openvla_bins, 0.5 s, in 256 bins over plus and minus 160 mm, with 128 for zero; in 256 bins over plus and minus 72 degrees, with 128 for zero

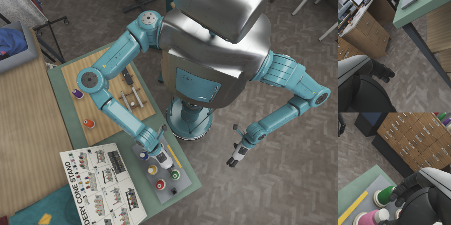R -14 228 766, 3 31 95, 56 78 -27, 37, tips 15 21 124, 21 73 125, 4 73 125. L 357 236 903, 3 31 95, 41 -87 27, 96, tips 15 12 123, 21 -106 124, 4 -106 125. Base. Camera 928, -3 -31 -95

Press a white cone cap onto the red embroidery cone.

127 124 114 128 129 131 103 128 128 128 128 128 128 128 128 128 128 128 128 128 128 128 255 128 128 128 128 128 128 128 128 128 128 128 128
